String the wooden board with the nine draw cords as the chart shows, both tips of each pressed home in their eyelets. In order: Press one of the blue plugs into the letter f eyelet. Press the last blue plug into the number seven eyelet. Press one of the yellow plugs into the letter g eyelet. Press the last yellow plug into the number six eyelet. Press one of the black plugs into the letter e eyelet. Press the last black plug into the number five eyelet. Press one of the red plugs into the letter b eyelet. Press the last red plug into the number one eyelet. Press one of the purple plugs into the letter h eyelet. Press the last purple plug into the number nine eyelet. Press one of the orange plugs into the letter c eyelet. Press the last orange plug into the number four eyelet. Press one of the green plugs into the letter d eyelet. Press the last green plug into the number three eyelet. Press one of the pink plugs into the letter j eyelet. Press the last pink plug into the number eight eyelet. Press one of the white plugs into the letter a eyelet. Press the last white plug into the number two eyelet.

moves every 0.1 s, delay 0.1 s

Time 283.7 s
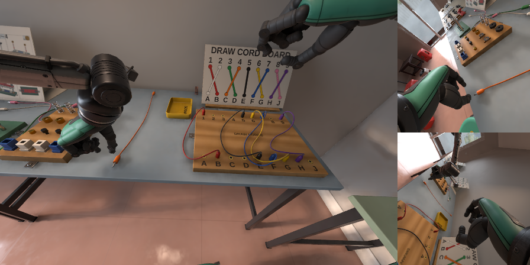C543 R532514321474579555405467503014t517527607i517567608m506543574r490540566l478539560e624527253 L438571308500600500600500499011t516472624i515435625m506457574r490460566l479461560e400498258

hold
hold
hold
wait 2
L500506502500501500500
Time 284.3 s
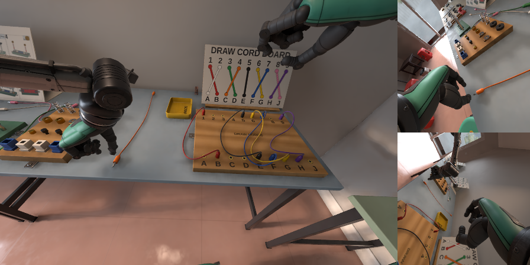C543 R532514321474579555406467503014t517527607i517567608m506543574r490540566l478539560e624527252 L438571308500600500600500500011t516472624i515435625m506457574r490460566l479461560e400499259

L500514504
L499523506
L499527507
L500524505500501500500e504508508
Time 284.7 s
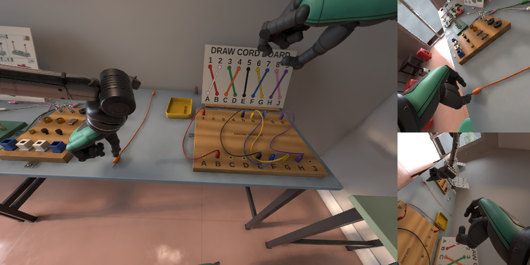C543 R532514321474579556406467503014t517527607i517567608m506543574r490540566l478539560e624527252 L438577310500600500600500499011t516472624i515435625m506457574r490460566l479461560e400502261

L500518502
L500512501
L500508500
hold
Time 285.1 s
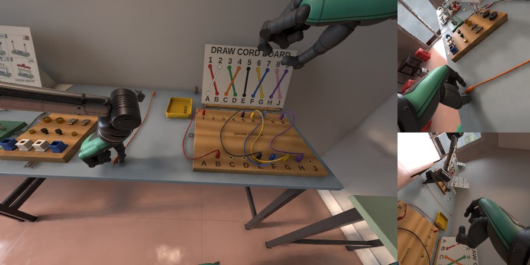C543 R532514321474579556406467503014t517527607i517567608m506543574r490540566l478539560e624527252 L438586311500600500600500498011t516472624i515435625m506457574r490460566l479461560e402505264

Lt500497500i500501500
Lt500495500i500503500
hold
Lt500494500i500504500
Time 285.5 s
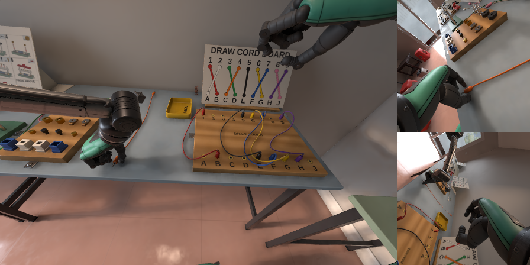C543 R532514321474579556406467502014t517527607i517567608m506543574r490540566l478539560e624527253 L438586311500600500600500498009t516471625i516436625m506457574r490460566l479461560e401505264

Lt499494499i500504500
Lt499494499i500504500
Lt499494499i500504500
Lt501500500i500501500
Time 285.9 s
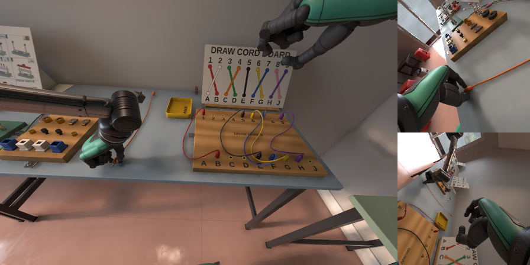C543 R532514321474579556406467503014t517527607i517567608m506543574r490540566l478539560e624527253 L438586311500600500600500498002t515465624i516440625m506457574r490460566l479461560e401505264

Lt501497499i501503499r500500499l500500499
Lt501492497i501507497m500500497r500500497l500500498
Lt501489496i501510496l501500497
Lt501490497m500500497r500500497
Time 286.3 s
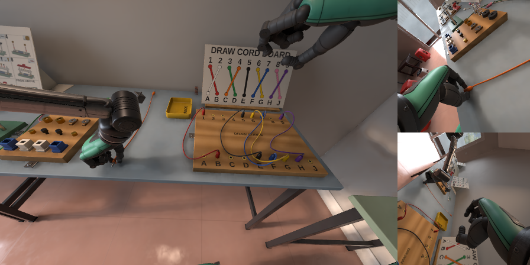C543 R532514321474579556406467503014t517527607i517567608m506543574r490540566l478539560e624527253 L438586311500600500600500498001t515464624i516441625m506456572r490460564l479461558e402505264

Lm500500497r500500497l501499497
Lm500500497r500500497
Lm500500497r500500497l500500498
R498500500 Lm500500497r500499497l500500498
R492500500 L500498500
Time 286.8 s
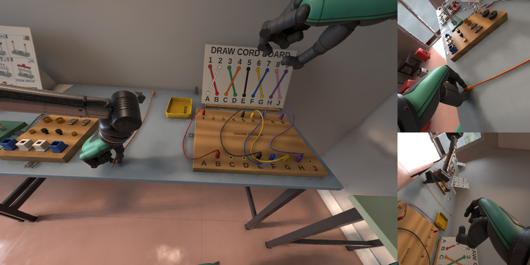C543 R532514321474579556406467503014t517527607i517567608m506543574r490540566l478539560e624527253 L438586311500600500600500498000t515464624i516441625m506456569r490460560l479460555e402505264

R484499501 L500494500m500500497r500499498l500499498
R472499501 L499486500500502500500
R461499500 L498479499500506500500m500500497r500499498l500499498
R452500500e482484533 L496474499500512500500
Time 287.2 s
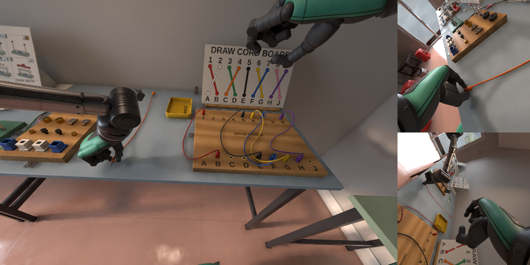C543 R525514321474579555405467503014t517527607i517567608m506543574r490540566l478539560e622525258 L438583311500600500600500497001t515464624i516441625m506456565r490459558l479460552e401504263

R447500500e478481536 L494472499500519500500
R446499500501500501500e473480536 L492470499500525500500m500499499r499499499l500499500e481488472
R446499501e470481535 L491469498500530500500e477490465
R450499500e467481532 L490468498500532501500
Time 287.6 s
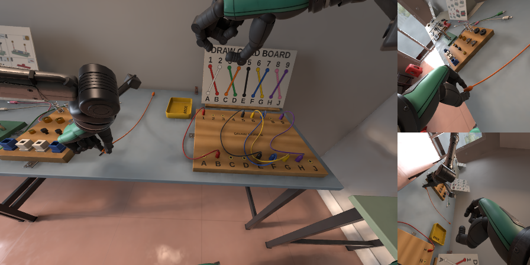C543 R504514321474579555405468503014t517527607i517567608m506543574r490540566l478539560e612517274 L435572311500600500596500470001t515464624i516441625m506455563r490458556l478459551e395499254

R456500500e469484526 L490470498500532501500
R467499500 L490469499500532500500e471520464
R479500500 L490470499500532500500e473524465
R490498500 L489469499501532500500
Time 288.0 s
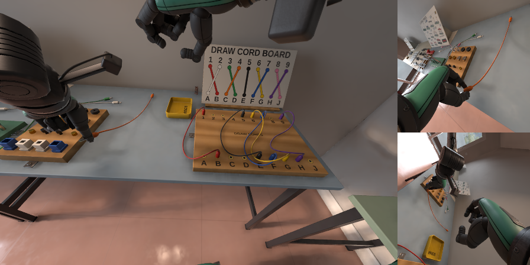C543 R485514321474579555405467503014t517527607i517567608m506543574r490540566l478539560e599510285 L431558311500600499571500429001t515464624i516441625m506455563r490458556l478458551e384501238

R498500500 L491469498501532499500
L490470498503530496500e484527469
L489472498505528492500e486528468
L488474498507527486500
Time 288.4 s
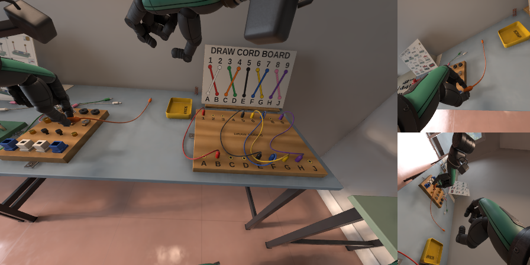C543 R482514321474579555406467502014t517527607i517567608m506543574r490540566l478539560e597509286 L427545310503600502531501405001t515464624i516441625m506455563r490458556l478458551e375511224

L488473498509525482500
L487475498510523480500
L488476499510523479500
L488476499510523478500
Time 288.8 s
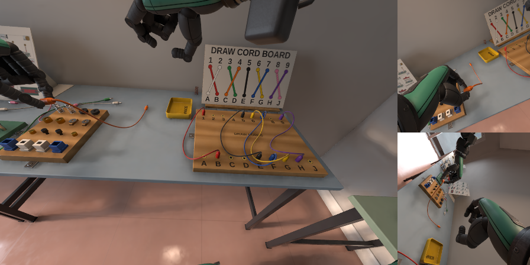C543 R482514322473579555406467502014t517527607i517567608m506543574r490540566l478539560e598509286 L423533310529595509495511401001t515464624i516441625m506455563r490458556l478458551e372522211

L488476500510523478500
L489477500510524478500
L490478501510523479500
L493484501507516484500
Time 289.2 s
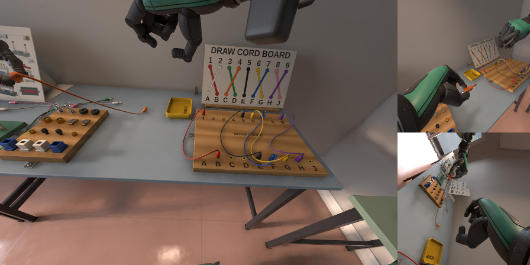C543 R482514322474579555406467502014t517527607i517567608m506543574r490540566l478539560e598509286 L419522310560579507468532411001t515464624i516441625m506455563r490458556l478458551e372525209

L496490500504510490500
L498493500503508493500
L499493500503507493500
Re500500501 L498494500503507493500e500504511
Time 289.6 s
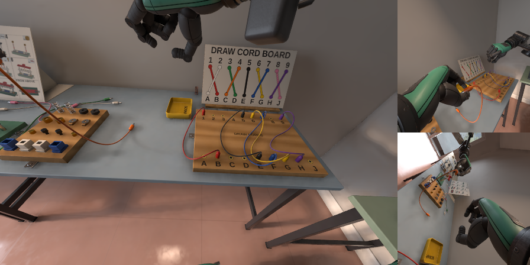C543 R482514322474579555406467502014t517527607i517567608m506543574r490540566l478539560e598509286 L417516310574567501459546421001t515464624i516441625m506455563r490458556l478458551e372524213

Re500500501 L498493501503507494500e500511514
Re500500501 L497493501503508494500e500517518
L496491500503509492500e502521522
L495490500504511490500e504523525
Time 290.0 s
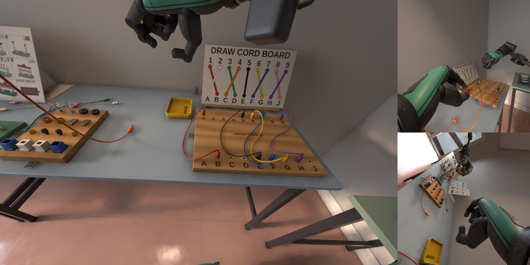C543 R482514322474579555406467502014t517527607i517567608m506543574r490540566l478539560e597509286 L416513310580560496456554428001t515464624i516441625m506455563r490458556l478458551e372528219

L497490501505510490500e505521525
L503494503504508492500e505516521
L512499507502506494500e505512517
L524505512e506513516
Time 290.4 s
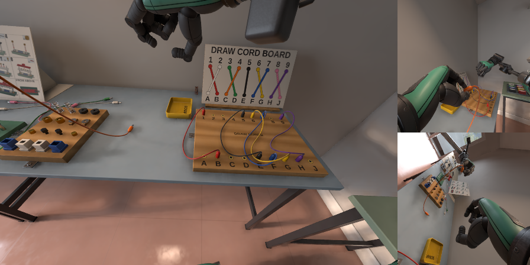C543 R482514321474579555406467502014t517527607i517567608m506543574r490540566l478539560e598509286 L415509310586549487455564438001t515464624i516441625m506455563r490458556l478458551e374536229

L534510516e508518517
L541512519e511523521
L543513521e515526525
R500502503 L544515522e519528527
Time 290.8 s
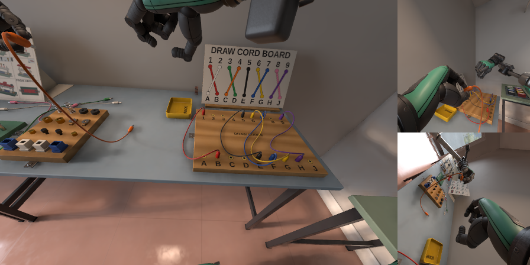C543 R482514321474579555406467502014t517527607i517567608m506543574r490540566l478539560e597509286 L429512317587547485454566440001t515464624i516441625m506455563r490458556l478458551e377544237

R499504506 L545514521e521525526
R498508511 L545514521
R496511515 L545513521
R495515519 L545514522
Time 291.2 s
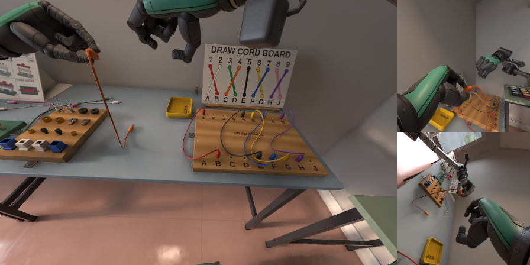C543 R482515324474579555406467502014t517527607i517567608m506543574r490540566l478539560e597510287 L449519326587547485454565440001t515464624i516441625m506455563r490458556l478458551e386554249

R496515519 L544514521
R497512515 L540513519
R498507510 L534510516e515501514
R499503504 L524507511
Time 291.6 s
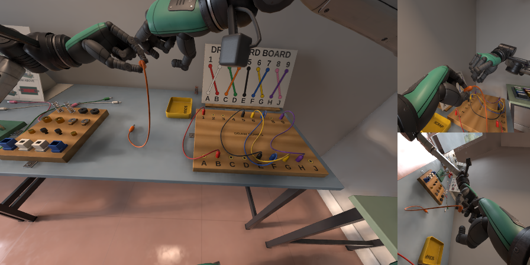C543 R480521332474579555406467502014t517527607i517567608m506543574r490540566l478539560e595513289 L467525335587547484454565440001t515464624i516441625m506455563r490458556l478458551e395557258

R499500501 L514504506
hold
L501500501500499500500
hold
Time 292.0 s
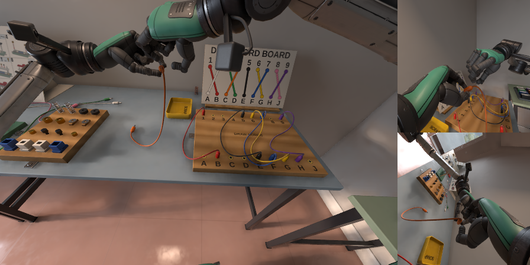C543 R479523333473579555406467502014t517527607i517567608m506543574r490540566l478539560e595513290 L475527339587547485454565440001t515464624i516441625m506455563r490458556l478458551e398557261

hold
hold
hold
hold
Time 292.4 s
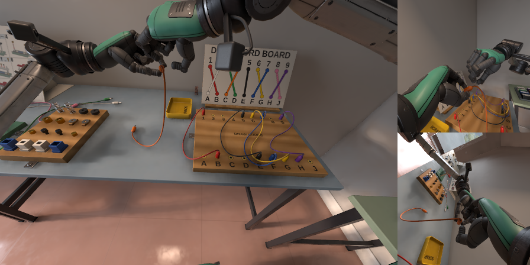C543 R479522333473579555406467502014t517527607i517567608m506543574r490540566l478539560e595513290 L475527339587547486455565440001t515464624i516441625m506455563r490458556l478458551e398557261

hold
hold
hold
hold
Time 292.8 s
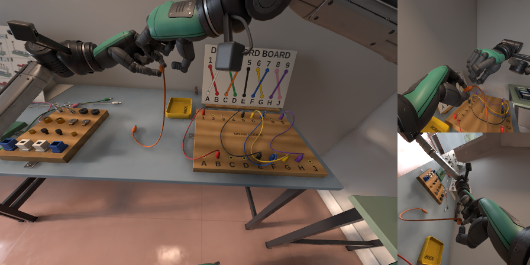C543 R479522333473579555406467502014t517527607i517567608m506543574r490540566l478539560e595513290 L475527339587547486455565440001t515464624i516441625m506455563r490458556l478458551e398557261

hold
hold
hold
hold
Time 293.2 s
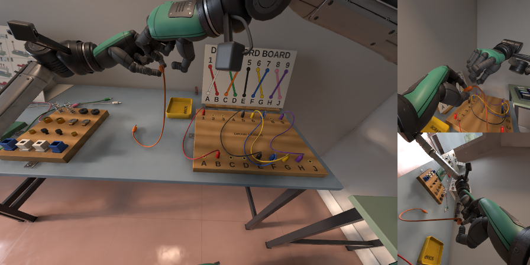C543 R479522333473579555406467502014t517527607i517567608m506543574r490540566l478539560e595513290 L475527339587547486455565440001t515464624i516441625m506455563r490458556l478458551e398557261

hold
hold
hold
hold
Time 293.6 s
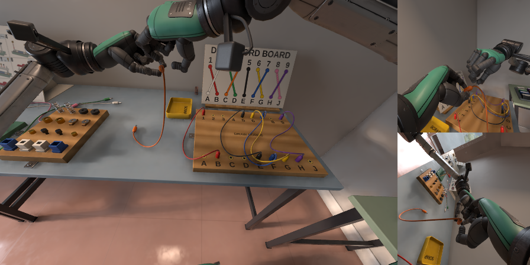C543 R479522333473579555406467502014t517527607i517567608m506543574r490540566l478539560e595513290 L475527339587547486455565440001t515464624i516441625m506455563r490458556l478458551e398557261

hold
hold
hold
hold
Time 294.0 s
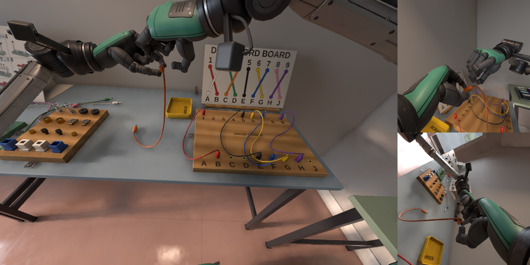C543 R479522333473579555406467502014t517527607i517567608m506543574r490540566l478539560e595513290 L475527339587547486455565440001t515464624i516441625m506455563r490458556l478458551e398557261

hold
hold
hold
hold
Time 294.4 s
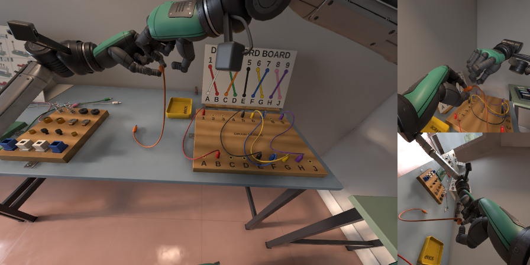C543 R479522333473579555406467502014t517527607i517567608m506543574r490540566l478539560e595513290 L475527339587547486455565440001t515464624i516441625m506455563r490458556l478458551e398557261

hold
R498502501501501500500
R496504504501502501500
R493506506501502502500
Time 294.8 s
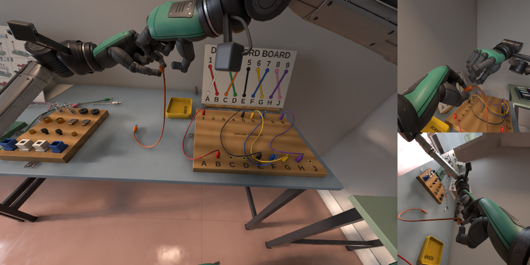C543 R479523334474579556406467503014t517527607i517567608m506543574r490540566l478539560e594513290 L475527339587547486455565440001t515464624i516441625m506455563r490458556l478458551e398557261

R492507508502503504500
R494507507501505507500
R496506505499507509500
R498504503499506508500
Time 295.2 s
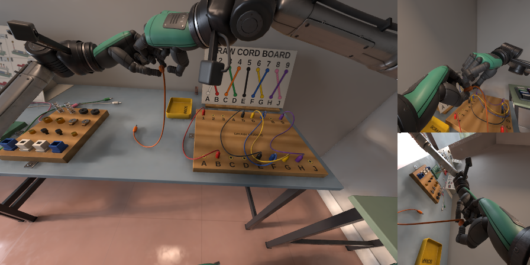C543 R476526337472576558408461507014t517527607i517567608m506543574r490540566l478539560e593515292 L475527339587547486455565440001t515464624i516441625m506455563r490458556l478458551e398557261

R499503502499504506500
hold
R500500500500501501500
R500500500
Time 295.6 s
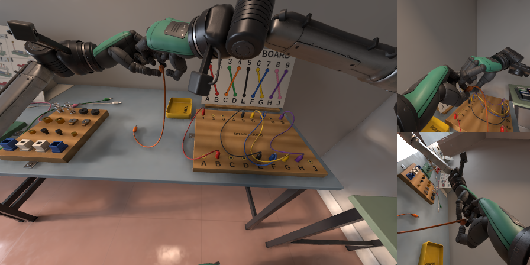C543 R475527338469575559413453514014t517527607i517567608m506543574r490540566l478539560e593518292 L475527339587547486455565440001t515464624i516441625m506455563r490458556l478458551e398557261

hold
hold
Rt500503500i500497500
Rt500505500i500495500
hold
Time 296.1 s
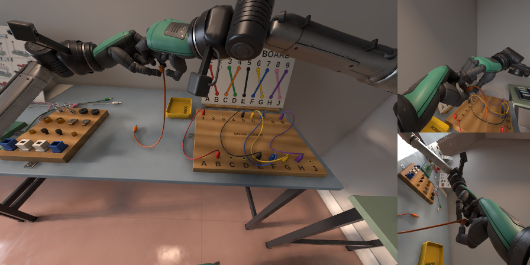C543 R475527338469574559413453514013t517527607i517567608m506543574r490540566l478539560e593518292 L475527339587547486455565440001t515464624i516441625m506455563r490458556l478458551e398557261

Ri500495500
Ri500495500
Rt500502500i500495500
Rt500503500i500495500
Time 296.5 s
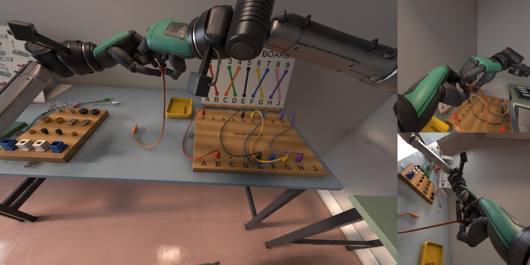C543 R475527338469574559413453514005t517531607i518561608m506543574r490540566l478539560e593518292 L475527339587547486455565440001t515464624i516441625m506455563r490458556l478458551e398557261

Rt500498500i500495500
Rt500500499i500499499
Rt501505497i501496497m500500498r500500498l500501498
Rt501510496i501494496m500500497r500500497l501500497
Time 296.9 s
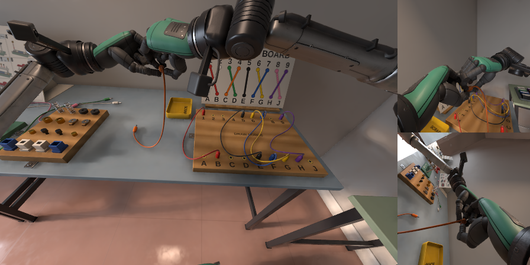C543 R475527338469574559413453514004t517531607i518557608m506543574r490540566l478539560e593518292 L475527339587547486455565440001t515464624i516442625m506455563r490458556l478458551e398557261

Rt501509496i502492496m500500497r500500497l501501497
Rt501509496i502491495m500500497r500500497l501501497
Rm500500497r500500497
Rt501509496i501490495m500500497r500500497l500500498
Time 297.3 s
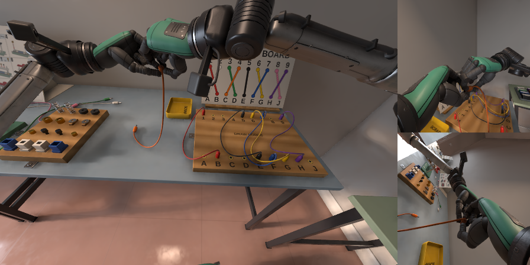C543 R475527338469574559413453514002t518534606i519557608m507544570r490540562l479540556e593518292 L475527339587547485455565440001t515464624i516442624m506455563r490458556l478458551e398557261

Rm500500497r500501497l500500498
hold
Rm500500497r500501497l500501498
hold
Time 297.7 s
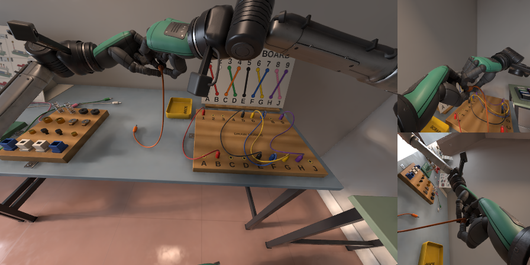C543 R475527338469574559413453514001t518534606i518557608m507544566r490541558l478540553e593518292 L475527339587547486455565440001t515464624i516442624m506455563r490458556l478458551e398557261

Lt500493498i501506499
Rm500501498r500501499l500501498 Lt500498500i500501500
Lt500501500i500499500
Lt501501500
Rr500502499 Lt501502500i500498500
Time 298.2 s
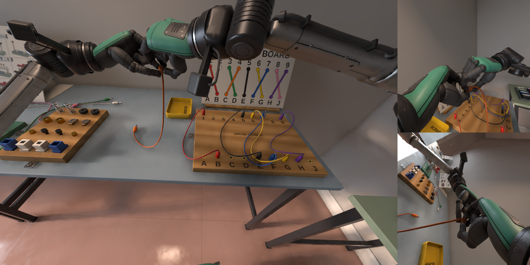C543 R475527338469574559413453514002t518534606i518557608m507545563r490542556l478542551e593518292 L475527339587547486455565440003t515466624i516440625m506455563r490458556l478458551e398557261

Lt501502500i500498500
Lt500503500i500497500
Lt500504500m500500502r500501502l500501501
Li500498500m500503504r501503503l501502505
Lt500503500i499498500m500501505r500501506l500501503
Lm500502505r500501504l501502503
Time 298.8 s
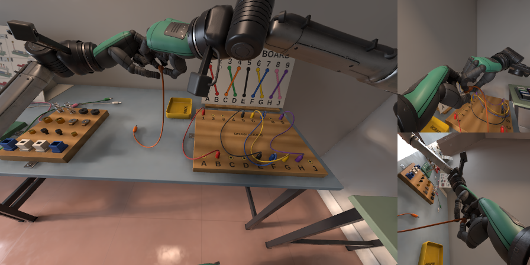C543 R475527338469574559413453514002t518534606i518557608m507545563r490544555l478542550e593518292 L475527339587547486455565440009t515471624i516436625m506457566r490460559l478460554e398557261

Li499499500m500500507l501502503
L500500500r500500502
L500501501m500499504r500500502
L499502503r500500502l500500502
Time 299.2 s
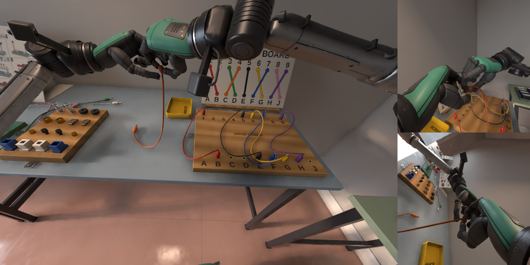C543 R475527338469574559413453514002t518534606i518557608m507545563r490544555l478542550e593518292 L475527339587547486455565440011t515472624i515435625m506457573r490460563l479462557e398557261

L498506508r500500502
L496508513r500500502
L492509518l500499501
L489507518
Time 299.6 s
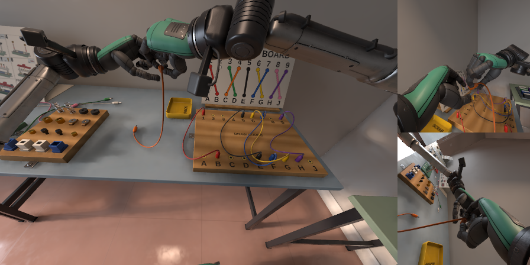C543 R475527338469574559413453514002t518534606i518557608m507545563r490544555l478542550e593518292 L473530343587547485455565440011t515472624i515435625m506457574r490460565l478462559e400558263

L488502513
L489498508
hold
hold
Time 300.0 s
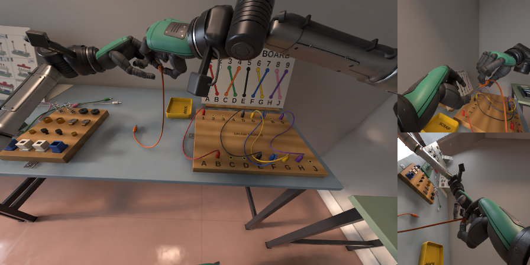C543 R475527338469574559413453514002t518534606i518557608m507545563r490544555l478542550e593518292 L468531349587547485455565440011t515472624i515435625m506457574r490460566l478461560e403556266

hold
hold
L494497501
R501499499 L489495501
R505500498497500499500 L483495502500499503500
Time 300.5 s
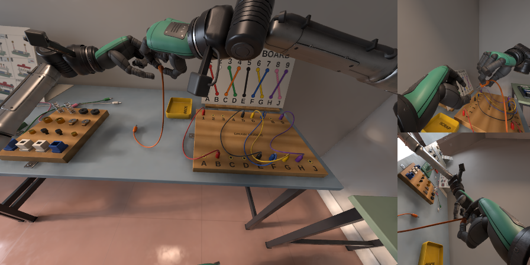C543 R475527338469574559413453514002t518534606i518557608m507545563r490544555l478542550e593518292 L467531349587547486455565440011t515472624i515435625m506457574r490460566l478461560e403555266

R510500497493499498500 L480498503500498507500
R518501495488499497500 L480506502500497513500e488483497
R525502493484498496500 L482515501501496519500
R531502491480498494500e513496489 L485523501501494523500
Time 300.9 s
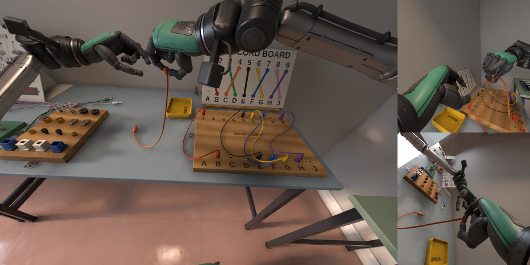C543 R480528337471581551412457518002t518534606i518557608m507545563r490544555l478542550e596517290 L459531350582556488450560438011t515472624i515435625m506457574r490460566l478461560e400550266

R535502490476497493500e512498490 L488528500501493526500
R536503489475497493500e510501492 L489530500500493527500
R536503489475497493500e507504495 L489530501500493527500
R536504490475497493500e504502497 L490531501501494527500
